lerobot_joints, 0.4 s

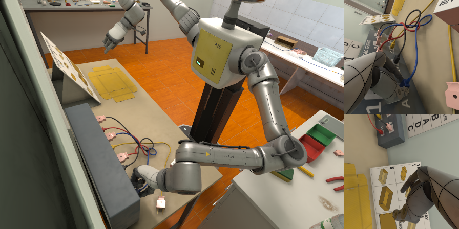R joints 129 98 -126 131 -119 50 -157, 517 -359 253, 31 -46 -83, 82 57 -1, 30, tips 13 19 134, 16 83 135, 7 47 80, -11 43 71. L joints 39 62 -36 95 93 -51 -71, 709 333 64, 50 0 -87, -5 100 -3, 5, tips 16 -36 133, 16 -68 135, 7 -49 68, -11 -46 60. Torso joints 681. Base. Camera 833 571 686, -50 -54 -67, -81 57 14
{"right_j1.pos": 129.1, "right_j2.pos": 97.6, "right_j3.pos": -125.7, "right_j4.pos": 131.0, "right_j5.pos": -118.8, "right_j6.pos": 50.2, "right_j7.pos": -156.6, "right_grip.pos": 28, "right_thumb_x.pos": 13.4, "right_thumb_y.pos": 19.0, "right_thumb_z.pos": 133.9, "right_index_x.pos": 16.3, "right_index_y.pos": 82.7, "right_index_z.pos": 135.3, "right_middle_x.pos": 7.2, "right_middle_y.pos": 46.7, "right_middle_z.pos": 79.7, "right_ring_x.pos": -11.1, "right_ring_y.pos": 43.3, "right_ring_z.pos": 70.9, "left_j1.pos": 39.2, "left_j2.pos": 61.9, "left_j3.pos": -36.4, "left_j4.pos": 95.5, "left_j5.pos": 92.6, "left_j6.pos": -50.9, "left_j7.pos": -71.5, "left_grip.pos": 5, "left_thumb_x.pos": 16.3, "left_thumb_y.pos": -36.5, "left_thumb_z.pos": 133.4, "left_index_x.pos": 16.4, "left_index_y.pos": -67.5, "left_index_z.pos": 135.5, "left_middle_x.pos": 7.3, "left_middle_y.pos": -48.8, "left_middle_z.pos": 67.6, "left_ring_x.pos": -10.7, "left_ring_y.pos": -46.3, "left_ring_z.pos": 59.9, "t1.pos": 681.3, "forward.pos": 0.0, "left.pos": 0.0, "turn_left.pos": 0.0}

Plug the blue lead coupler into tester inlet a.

{"right_j1.pos": 129.2, "right_j2.pos": 97.8, "right_j3.pos": -125.7, "right_j4.pos": 131.2, "right_j5.pos": -118.8, "right_j6.pos": 50.3, "right_j7.pos": -156.6, "right_grip.pos": 29, "right_thumb_x.pos": 13.5, "right_thumb_y.pos": 19.0, "right_thumb_z.pos": 133.9, "right_index_x.pos": 16.2, "right_index_y.pos": 82.5, "right_index_z.pos": 135.3, "right_middle_x.pos": 7.2, "right_middle_y.pos": 46.7, "right_middle_z.pos": 79.8, "right_ring_x.pos": -11.1, "right_ring_y.pos": 43.8, "right_ring_z.pos": 70.5, "left_j1.pos": 39.0, "left_j2.pos": 62.0, "left_j3.pos": -36.4, "left_j4.pos": 95.7, "left_j5.pos": 92.6, "left_j6.pos": -50.7, "left_j7.pos": -71.4, "left_grip.pos": 6, "left_thumb_x.pos": 16.3, "left_thumb_y.pos": -35.3, "left_thumb_z.pos": 133.4, "left_index_x.pos": 16.4, "left_index_y.pos": -68.4, "left_index_z.pos": 135.5, "left_middle_x.pos": 7.3, "left_middle_y.pos": -48.4, "left_middle_z.pos": 67.9, "left_ring_x.pos": -10.7, "left_ring_y.pos": -46.1, "left_ring_z.pos": 60.2, "t1.pos": 681.3, "forward.pos": 0.0, "left.pos": 0.0, "turn_left.pos": 0.0}
